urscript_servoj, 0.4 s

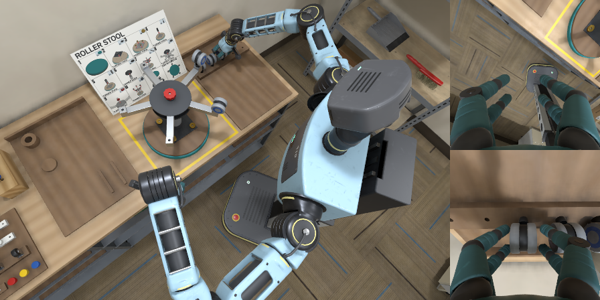R joints 92 68 -124 75 -98 42 136, 534 -525 850, 32 -18 -93, 49 87 1, 46, tips 18 -31 131, 19 31 131, -19 31 131, -19 -31 131. L joints 97 67 -74 116 -77 108 -35, 402 272 1125, 0 0 -100, 6 -100 0, 45, tips 18 30 131, 19 -31 131, -19 -31 131, -19 31 131. Torso joints 731. Base. Camera 277 346 1861, 5 -36 -93, -93 -36 9
servoj([1.6024, 1.1807, -2.1596, 1.3172, -1.7068, 0.7409, 2.3695]) # right
rq_move(151) # right
set_thumb([0.018, -0.031, 0.131]) # right
set_index([0.019, 0.031, 0.131]) # right
set_middle([-0.019, 0.031, 0.131]) # right
set_ring([-0.019, -0.031, 0.131]) # right
servoj([1.6970, 1.1759, -1.2991, 2.0300, -1.3509, 1.8929, -0.6100]) # left
rq_move(152) # left
set_thumb([0.018, 0.030, 0.131]) # left
set_index([0.019, -0.031, 0.131]) # left
set_middle([-0.019, -0.031, 0.131]) # left
set_ring([-0.019, 0.031, 0.131]) # left
set_torso([0.731])
set_base([0.000, 0.000, 0.0000])

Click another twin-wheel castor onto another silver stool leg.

servoj([1.6016, 1.1794, -2.1594, 1.3152, -1.7055, 0.7405, 2.3686]) # right
rq_move(211) # right
set_thumb([0.018, -0.019, 0.130]) # right
set_index([0.019, 0.015, 0.129]) # right
set_middle([-0.019, 0.015, 0.129]) # right
set_ring([-0.019, -0.016, 0.129]) # right
servoj([1.6968, 1.1746, -1.2996, 2.0280, -1.3516, 1.8931, -0.6108]) # left
rq_move(153) # left
set_thumb([0.019, 0.030, 0.131]) # left
set_middle([-0.019, -0.030, 0.131]) # left
set_base([0.000, 0.000, -0.0003])
